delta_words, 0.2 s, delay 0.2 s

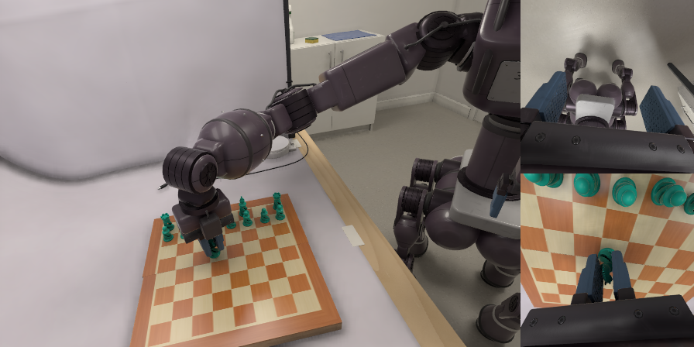R -140 416 390, 0 100 -1, 86 0 50, 15. L 432 377 362, 0 100 0, -82 0 57, 94. Camera 476, -6 55 83, 99 10 0

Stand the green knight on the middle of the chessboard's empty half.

R right 4 up 55 near 8 tipaway 0 close 5 L up 1
